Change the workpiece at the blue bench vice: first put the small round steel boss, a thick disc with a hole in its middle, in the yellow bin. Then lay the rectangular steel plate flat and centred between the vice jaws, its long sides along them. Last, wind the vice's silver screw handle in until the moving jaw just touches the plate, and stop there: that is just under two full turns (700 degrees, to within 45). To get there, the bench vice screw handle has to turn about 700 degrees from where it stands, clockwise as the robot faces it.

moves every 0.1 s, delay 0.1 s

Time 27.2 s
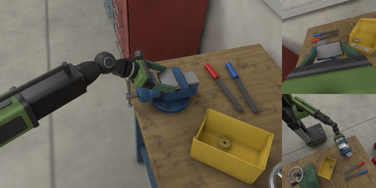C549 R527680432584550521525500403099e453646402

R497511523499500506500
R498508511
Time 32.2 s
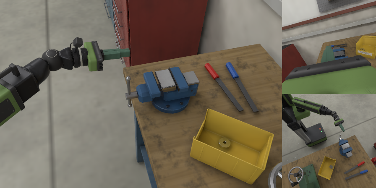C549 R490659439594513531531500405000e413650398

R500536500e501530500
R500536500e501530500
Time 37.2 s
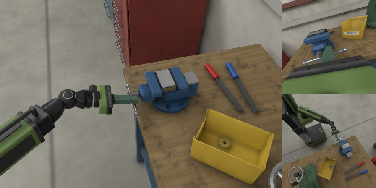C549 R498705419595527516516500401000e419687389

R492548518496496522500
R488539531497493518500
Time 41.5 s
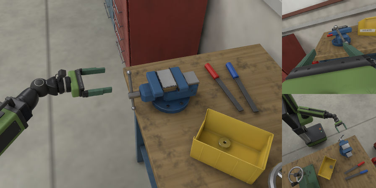C549 R466698444593516532533500405110e393687400

done
